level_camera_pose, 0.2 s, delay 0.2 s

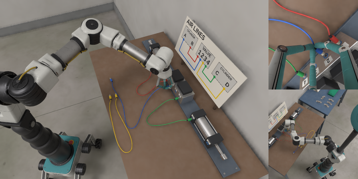R 157 914 648, 13 99 6, 86 -14 49, 1, tips 0 -4 199, 8 5 200, -7 2 198. Base. Camera 968, -3 82 57, 100 4 0
R539729412513599506586486549001t500500500i500500500m500500500 B500500500

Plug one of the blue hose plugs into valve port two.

R544728414513599506585486551000t500507497i487492494m508498497
